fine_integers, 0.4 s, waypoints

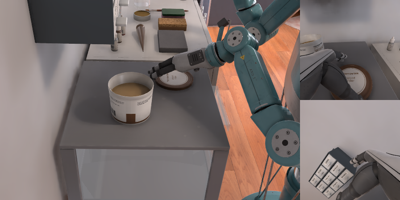R 422 -321 1202, 24 96 12, 96 -25 7, 96, tips 15 -12 123, 21 106 124, 4 106 125. L 463 -123 905, 20 -59 -78, -95 -31 -1, 96, tips 15 17 121, 24 -125 114, 4 -130 119. Camera 569 727 1413, -3 -81 -58, -100 2 3
42246,-32091,120178,-12637,-10613,-15112,9600,1500,-1199,12308,2123,10561,12426,403,10631,12534,46340,-12322,90515,21428,-15599,7637,9600,1468,1725,12109,2354,-12531,11413,386,-13033,11928

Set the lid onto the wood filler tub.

42238,-32082,120191,-12636,-10616,-15113,9600,1500,-1198,12309,2123,10560,12426,403,10630,12534,46359,-12373,89138,21435,-15514,7576,9600,1460,1723,12139,2347,-12548,11446,391,-13064,11923
